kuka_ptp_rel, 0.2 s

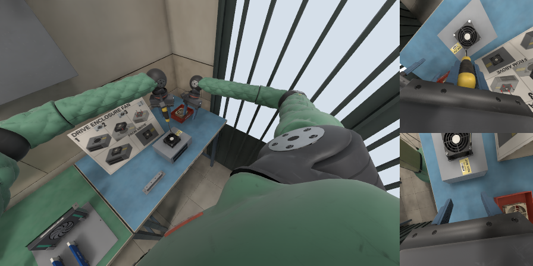R joints 38 64 -46 105 93 -82 -76, 680 -401 164, -11 41 -91, 96 28 1, 66. L joints 81 6 -89 93 80 -90 -127, 674 -247 261, 0 -1 -100, 56 83 -1, 29. Torso joints 875. Base. Head -38 50. Camera 127 -56 769, 50 -39 -77, -62 -79 0

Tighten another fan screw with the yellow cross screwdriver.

L: PTP_REL {A1 -0.75, A2 -0.14, A3 0.83, A4 0.01, A5 -0.78, A6 -0.87, A7 14.12}
L: GRIP(0.0)
